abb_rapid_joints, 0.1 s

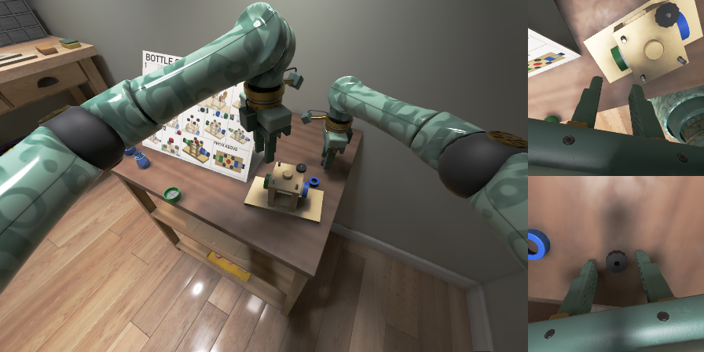R joints 98 13 -88 43 116 -102 -26, 689 -169 786, 0 0 -100, 100 -5 0, 46. L joints 100 10 -69 82 135 -140 -113, 553 21 926, 0 0 -100, -83 -56 0, 32. Torso joints 190. Base. Head 3 48. Camera 215 4 1220, 67 3 -74, 5 -100 0
T_ROB_R: MoveAbsJ [97.8,13.4,-88.0,42.8,116.3,-101.6,-26.0], vmax, fine, tool0;
T_ROB_R: g_MoveTo 45.9;
T_ROB_L: MoveAbsJ [99.7,9.6,-68.6,81.6,134.6,-140.1,-112.7], vmax, fine, tool0;
T_ROB_L: g_MoveTo 31.5;
Set_torso [189.7];
Set_base [0.0,0.0,0.0];
Set_head [3.0,47.7];

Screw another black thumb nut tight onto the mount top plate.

T_ROB_R: MoveAbsJ [96.7,13.2,-88.0,42.4,115.1,-100.2,-26.7], vmax, fine, tool0;
